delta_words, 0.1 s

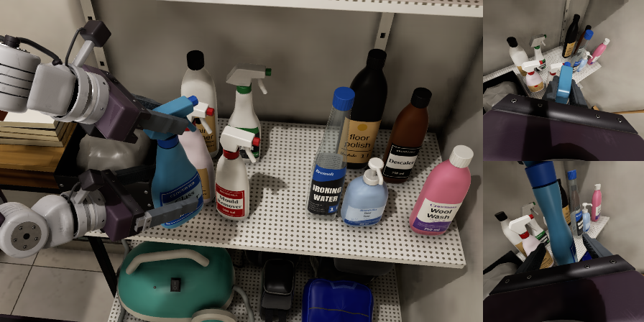R -118 652 520, 72 37 58, 63 0 -78, 88. L -106 502 531, 57 68 46, 63 0 -78, 25. Camera 913, 0 75 66, 100 0 0

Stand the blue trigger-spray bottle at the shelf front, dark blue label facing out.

R left 17 up 9 near 14 L right 7 down 3 away 2 cw 1 close 25
